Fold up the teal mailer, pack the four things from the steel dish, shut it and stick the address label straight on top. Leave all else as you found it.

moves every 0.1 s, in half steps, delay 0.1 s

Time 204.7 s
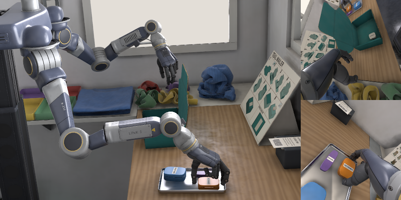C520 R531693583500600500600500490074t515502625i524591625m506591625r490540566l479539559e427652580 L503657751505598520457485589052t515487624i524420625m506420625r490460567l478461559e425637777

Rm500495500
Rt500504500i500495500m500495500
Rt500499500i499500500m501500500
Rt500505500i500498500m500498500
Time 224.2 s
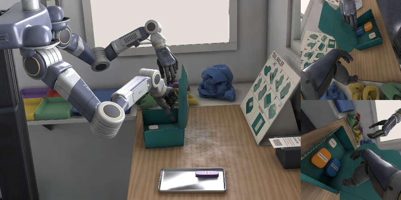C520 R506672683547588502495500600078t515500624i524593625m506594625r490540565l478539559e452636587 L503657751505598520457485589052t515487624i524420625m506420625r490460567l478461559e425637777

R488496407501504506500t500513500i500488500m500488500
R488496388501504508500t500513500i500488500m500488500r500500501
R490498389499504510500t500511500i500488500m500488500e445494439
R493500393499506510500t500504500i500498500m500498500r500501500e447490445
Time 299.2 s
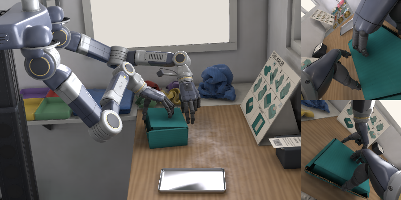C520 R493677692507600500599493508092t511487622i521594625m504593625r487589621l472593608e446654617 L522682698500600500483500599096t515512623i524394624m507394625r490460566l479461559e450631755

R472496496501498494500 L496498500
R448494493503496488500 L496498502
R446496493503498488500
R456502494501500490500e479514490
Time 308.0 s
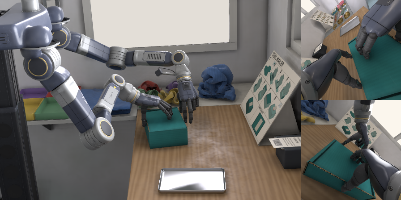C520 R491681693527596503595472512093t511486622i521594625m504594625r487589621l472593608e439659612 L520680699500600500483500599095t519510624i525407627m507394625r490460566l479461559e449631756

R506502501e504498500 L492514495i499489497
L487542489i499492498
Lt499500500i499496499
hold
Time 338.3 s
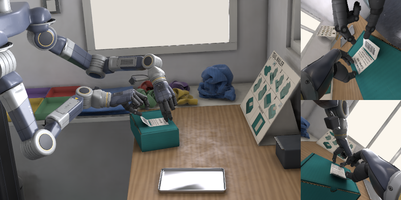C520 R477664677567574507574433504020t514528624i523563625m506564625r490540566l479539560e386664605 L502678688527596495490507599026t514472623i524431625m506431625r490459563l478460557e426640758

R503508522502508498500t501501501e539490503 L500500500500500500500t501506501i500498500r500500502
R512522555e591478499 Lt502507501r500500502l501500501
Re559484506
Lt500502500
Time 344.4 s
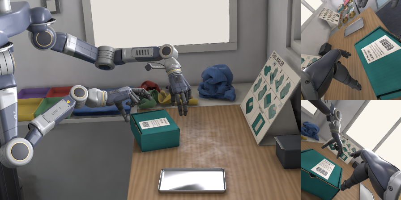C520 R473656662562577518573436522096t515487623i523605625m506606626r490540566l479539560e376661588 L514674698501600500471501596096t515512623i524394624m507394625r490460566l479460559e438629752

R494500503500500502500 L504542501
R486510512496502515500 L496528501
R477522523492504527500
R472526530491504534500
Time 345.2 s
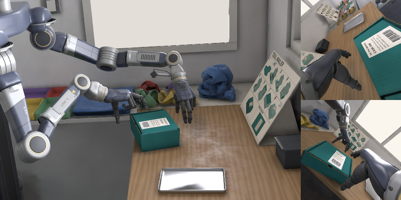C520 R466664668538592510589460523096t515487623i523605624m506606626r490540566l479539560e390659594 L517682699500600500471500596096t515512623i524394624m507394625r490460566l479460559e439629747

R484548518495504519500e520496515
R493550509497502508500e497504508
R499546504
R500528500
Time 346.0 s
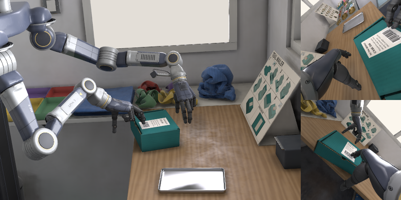C520 R462679674521598504595479522096t515487623i523605624m506606626r490540566l479539560e393659598 L517682699500600500470500596096t515512623i524394624m507394625r490460566l479460559e439629747

R498500498
R500510500
R502520500
R500518500
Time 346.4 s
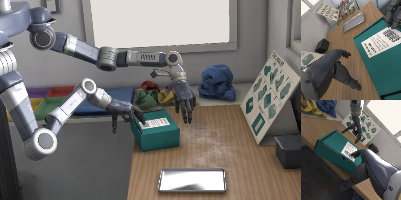C520 R462680674521598504595479522096t515487623i523605624m506606626r490540566l479539560e393659598 L517682699500600500470500596096t515512623i524394624m507394625r490460566l479460559e439629747

R498512500
hold
hold
hold
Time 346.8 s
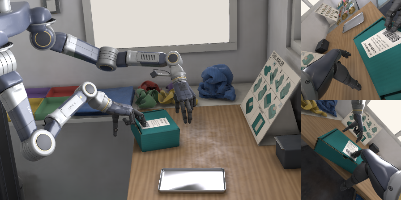C520 R463682674521598504595478522096t515487623i523605624m506607625r490540566l479539560e391660598 L517682699500600500470500596096t515512623i524394624m507394625r490460566l479461559e439629747

R508504501m500499500
R519506503
R525506507
R527504506
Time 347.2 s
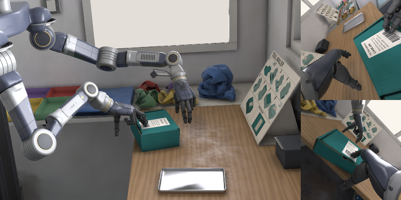C520 R464682674522598504595478522096t515487623i523605624m506606625r490540566l479539560e393659599 L517682699500600500470500596096t515512623i524394624m507394625r490460566l479460559e439629747

R529506506
R529506506
R527506506
R529506506e531482504
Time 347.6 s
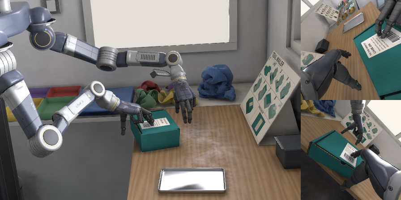C520 R471682676522597504595478522096t515487623i523605624m506607625r490540566l479539560e398657600 L517682699500600500470500596096t515512623i524394624m507394625r490460566l479461559e439629747

R529506506
R527506508
R527504508m500499501
R529504506
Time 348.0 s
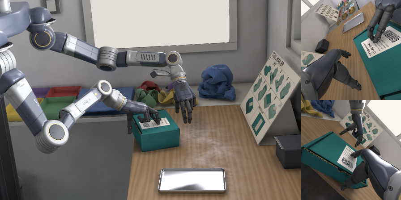C520 R478682678522597504595477522096t515487623i523605624m506607625r490540566l479539560e404654601 L517682699500600500470500596096t515512623i524394624m507394625r490460566l479461559e439629747

R529504506
R529504506m500499502
R529506506
R529506504t500501500
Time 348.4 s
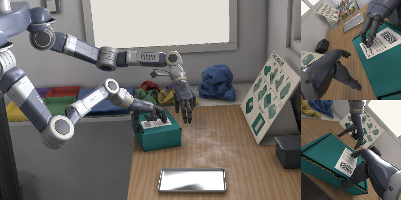C520 R484682679522597504595478522096t515487623i523605624m506607625r490540566l479539560e408651604 L517682699500600500470500596096t515512623i524394624m507394625r490460566l479460559e439629747

R529508504
R527508504
R521506505t501503501m500498500
R517506504
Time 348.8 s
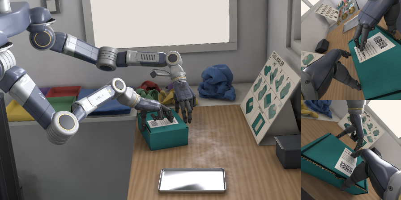C520 R491682681522597504595477522096t515486622i523605624m506607626r490540566l479539560e412648606 L517682699500600500470500596096t515512623i524394624m507394625r490460566l479460559e439629747

R517506504t501505502
R517506504t501507503e517484506
R517506504t502510504 Lt503500500i503500500
R516506502t502512505
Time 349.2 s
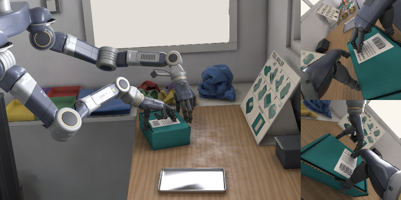C520 R494682681522598504595478522096t514481620i523605624m506606625r490540566l479539560e414646607 L517682699501600500470500595096t512512623i521394624m507394625r490460566l479460559e439629747

R512506500t502514505m500500501 Lt505500501
Rt502515505 Li505499500
Rt503516505m500500501 Lt506499501
Rt503516505 Li506499500
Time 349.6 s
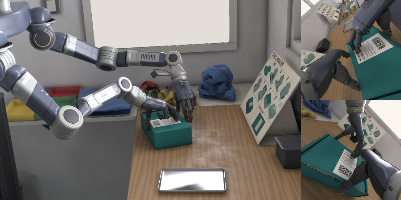C520 R496682682522597504595478523096t514482621i523605624m507606625r490540566l479539560e416645608 L518681700501600500470500595096t513513623i521395624m507394625r490460566l479460559e439629747

R504506499500500502500t503516504 L493502495t506499501
R498502498501500496500t503516504m499500501 L499500496t507499501i507500500
R489498495505502489500 L506496499
R479494493503502492500t502514504m499500500 L508476503i506500500
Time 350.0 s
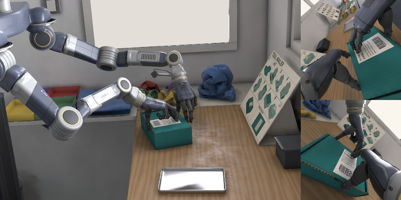C520 R495682682524597505594476523096t515487622i523605624m507607626r490540566l479539560e414646607 L518682700500600500469500595096t515513623i523394624m507394625r490460566l479460559e440629747

R471490492501500496500m500500499 L505454509e513470504
R468466488 L497438521500500498500t498500500i501499499e504472526
R467442480t499494499 L485432535499498496500t496501500i497500500
R469432468500494498500t498489497 L465442553501496494500i496500500
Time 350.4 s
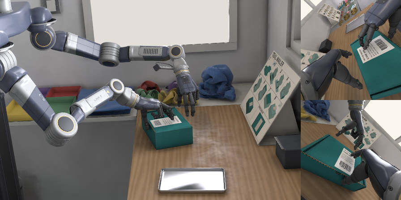C520 R491680680528596506593471522091t517499626i523605624m506606626r490540566l479539560e410649604 L520675702500600500470500595096t520511623i529394624m507394625r490460566l479460559e441624749

R475434453500488498500t498489497 L447456570503494490500t498500500i497498499
R480450432499480496500e474492433 L439466579502492488500t499500500i498498499
R486466417499472492500e458490415 L437468580502492488500
R489472409499468492500 L434470578503492490500
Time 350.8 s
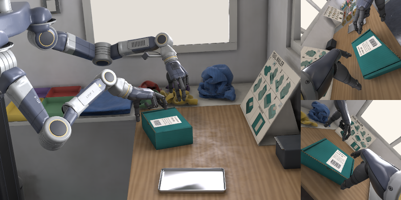C520 R485665670530595509590469530096t515488623i523605624m506606625r490540566l479539560e406649593 L511663717508600501466502594096t516512623i524398625m507394625r490460566l479460559e430628766

R489472409499468492500 L434470576503494490500
R489472409499466490500 L436470578503494490500e428518545
R489474409499466492500 L442474573503494490500e433512538
R491474410499468492500 L466484543501496494500
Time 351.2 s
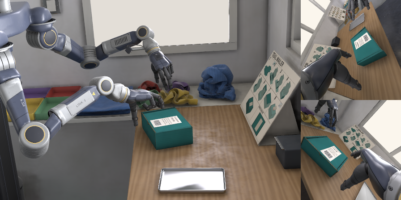C520 R483659650534593516577463552096t515488623i523605624m506606625r490540566l479539560e394644574 L497656735517598504461503592096t515512623i523398626m507394625r490460566l479460559e412634778

R494476416501470492500 L488494512
R498486446501482496500
hold
R500498500500498500500
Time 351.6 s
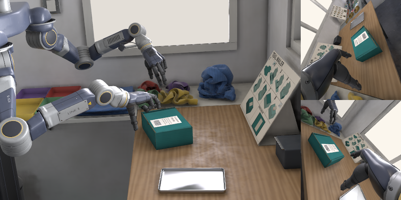C520 R482654634535591522564459566096t515488623i523605624m506606625r490540566l479539560e386635562 L493654741520598505459504591096t515512623i523398626m507394625r490460566l479460559e407635780

L498498502
R496498501
hold
R498500498
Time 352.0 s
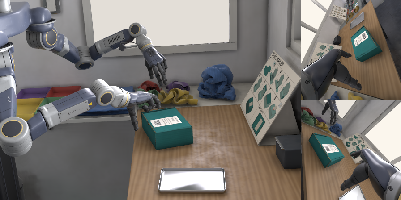C520 R482654634535591523563459566096t515488623i523605624m506606625r490540566l479539560e386635562 L493654741520598505459504591096t515512623i523398626m507394625r490460566l479460559e407635781

hold
hold
hold
hold
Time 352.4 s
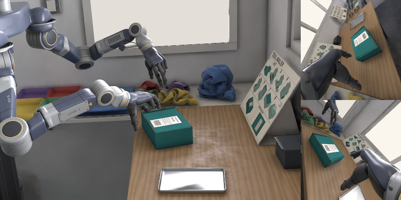C520 R482654634535591523563460566096t515488623i523605624m506606625r490540566l479539560e386635562 L493654741520598505459504591096t515512623i523398626m507394625r490460566l479460559e407635780

hold
hold
hold
hold
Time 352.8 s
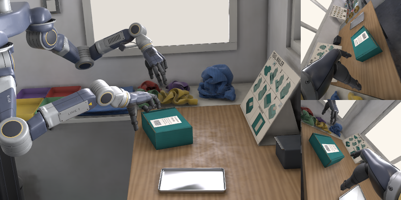C520 R482654634535591523563460566096t515488623i523605624m506606625r490540566l479539560e386635562 L493654741520598505459504591096t515512623i523398626m507394625r490460566l479460559e407635780

done
